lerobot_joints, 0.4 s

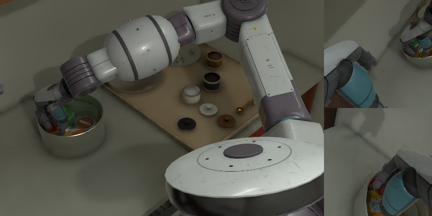R joints -24 132 60 111 69 -64 77, 793 -206 96, 0 0 -100, 99 -15 0, 24, tips 21 36 153, 30 81 154, 5 80 154. L joints 117 24 -46 92 71 -94 12, 806 6 264, 0 1 -100, -71 70 0, 119, tips 21 14 152, 30 -130 154, 6 -130 154. Torso joints 284. Base. Camera 23 497 1047, 38 -64 -66, -86 -51 0
{"right_j1.pos": -24.2, "right_j2.pos": 131.5, "right_j3.pos": 60.4, "right_j4.pos": 111.0, "right_j5.pos": 69.2, "right_j6.pos": -64.4, "right_j7.pos": 76.5, "right_grip.pos": 20, "right_thumb_x.pos": 21.1, "right_thumb_y.pos": 35.8, "right_thumb_z.pos": 152.9, "right_index_x.pos": 29.6, "right_index_y.pos": 80.6, "right_index_z.pos": 154.4, "right_middle_x.pos": 5.3, "right_middle_y.pos": 80.0, "right_middle_z.pos": 154.1, "left_j1.pos": 117.1, "left_j2.pos": 24.2, "left_j3.pos": -46.1, "left_j4.pos": 92.0, "left_j5.pos": 71.1, "left_j6.pos": -94.4, "left_j7.pos": 12.5, "left_grip.pos": 100, "left_thumb_x.pos": 21.4, "left_thumb_y.pos": 13.5, "left_thumb_z.pos": 151.9, "left_index_x.pos": 29.9, "left_index_y.pos": -129.6, "left_index_z.pos": 153.6, "left_middle_x.pos": 5.8, "left_middle_y.pos": -130.1, "left_middle_z.pos": 154.5, "t1.pos": 283.5, "forward.pos": 0.0, "left.pos": 0.0, "turn_left.pos": 0.0}

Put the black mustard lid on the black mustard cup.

{"right_j1.pos": -20.6, "right_j2.pos": 130.2, "right_j3.pos": 61.5, "right_j4.pos": 111.2, "right_j5.pos": 73.2, "right_j6.pos": -66.7, "right_j7.pos": 73.3, "right_grip.pos": 22, "right_thumb_x.pos": 21.3, "right_thumb_y.pos": 34.7, "right_thumb_z.pos": 152.9, "right_index_x.pos": 29.6, "right_index_y.pos": 81.6, "right_index_z.pos": 154.4, "right_middle_x.pos": 5.4, "right_middle_y.pos": 80.9, "right_middle_z.pos": 154.1, "left_j1.pos": 117.2, "left_j2.pos": 24.1, "left_j3.pos": -46.1, "left_j4.pos": 92.0, "left_j5.pos": 71.0, "left_j6.pos": -94.5, "left_j7.pos": 12.5, "left_grip.pos": 100, "left_thumb_x.pos": 21.4, "left_thumb_y.pos": 13.5, "left_thumb_z.pos": 151.9, "left_index_x.pos": 29.9, "left_index_y.pos": -129.6, "left_index_z.pos": 153.6, "left_middle_x.pos": 5.8, "left_middle_y.pos": -130.1, "left_middle_z.pos": 154.5, "t1.pos": 283.4, "forward.pos": 0.0, "left.pos": -0.1, "turn_left.pos": 0.0}
